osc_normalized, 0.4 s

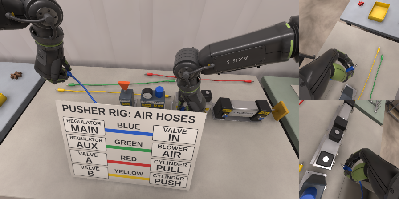R 403 -133 135, 14 34 -93, -31 -88 -37, 10, tips 16 35 124, 24 60 125, 7 60 125, -10 43 56, -22 42 51. L 482 274 261, 51 -10 -85, 64 -62 45, 10, tips 15 -35 124, 25 -60 125, 4 -60 124, -10 -43 56, -22 -42 51. Base. Camera 99 -1 599, 61 -1 -80, -2 -100 0

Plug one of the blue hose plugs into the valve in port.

[-0.124, 0.013, -0.367, -0.073, 0.041, 0.294, 1.00, 0.000, 0.000, 0.000, 0.000, 0.000, 0.000, 0.000, 0.000, 0.000, 0.000, 0.000, 0.000, 0.000, 0.000, 0.000, -0.071, -0.183, -0.151, -0.001, -0.002, -0.103, 1.00, 0.000, 0.000, 0.000, -0.003, 0.007, -0.001, 0.000, 0.000, 0.000, 0.000, 0.000, 0.000, 0.000, 0.000, 0.000, 0.000, 0.000, 0.000]
